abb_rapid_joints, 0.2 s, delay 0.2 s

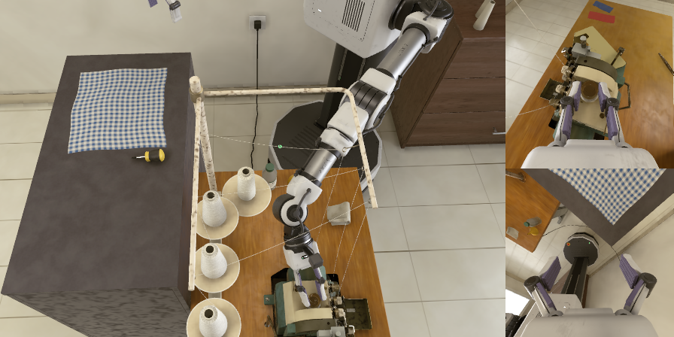R joints 152 6 78 0 -74 0, 584 -276 469, 0 9 -100, -5 -100 -9, 96. L joints 94 6 26 -58 -51 89, 828 468 199, 36 70 -62, 89 -46 0, 30. Torso joints 657. Camera 1110 535 1196, -38 -36 -85, -68 73 0
T_ROB_R: MoveAbsJ [152.4,5.8,78.4,-0.1,-74.0,0.1], vmax, fine, tool0;
T_ROB_R: g_MoveTo 96.0;
T_ROB_L: MoveAbsJ [94.0,5.8,25.6,-58.3,-51.3,88.7], vmax, fine, tool0;
T_ROB_L: g_MoveTo 29.6;
Set_torso [657.3];

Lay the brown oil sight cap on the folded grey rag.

T_ROB_R: MoveAbsJ [152.5,5.9,78.5,-0.1,-73.9,0.1], vmax, fine, tool0;
T_ROB_L: MoveAbsJ [104.3,4.1,43.0,-62.0,-46.8,93.7], vmax, fine, tool0;
T_ROB_L: g_MoveTo 0.0;
